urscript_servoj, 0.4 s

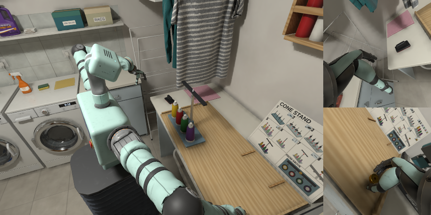R joints 15 109 -65 106 132 4 -30, 321 -544 24, 0 1 -100, 100 -3 0, 38, tips 13 13 105, 20 64 106, 6 64 105. L joints 28 126 -37 128 88 -47 79, 382 442 228, 0 0 -100, -94 -34 0, 81, tips 13 10 103, 18 -89 104, 3 -90 105. Torso joints 299. Base. Camera -52 -672 861, 38 70 -60, 86 -51 -6
servoj([0.2539, 1.9094, -1.1273, 1.8582, 2.2990, 0.0703, -0.5276]) # right
rq_move(134) # right
set_thumb([0.013, 0.013, 0.105]) # right
set_index([0.020, 0.064, 0.106]) # right
set_middle([0.006, 0.064, 0.105]) # right
servoj([0.4890, 2.2000, -0.6452, 2.2373, 1.5400, -0.8246, 1.3730]) # left
rq_move(0) # left
set_thumb([0.013, 0.010, 0.103]) # left
set_index([0.018, -0.089, 0.104]) # left
set_middle([0.003, -0.090, 0.105]) # left
set_torso([0.299])
set_base([0.000, 0.000, 0.0000])

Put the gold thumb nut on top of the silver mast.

servoj([0.2557, 1.9080, -1.1332, 1.8579, 2.3126, 0.0717, -0.5442]) # right
rq_move(164) # right
set_thumb([0.013, 0.019, 0.105]) # right
set_index([0.020, 0.059, 0.106]) # right
set_middle([0.006, 0.060, 0.105]) # right
servoj([0.4888, 2.1993, -0.6433, 2.2375, 1.5410, -0.8271, 1.3739]) # left
set_base([0.000, 0.000, -0.0005])
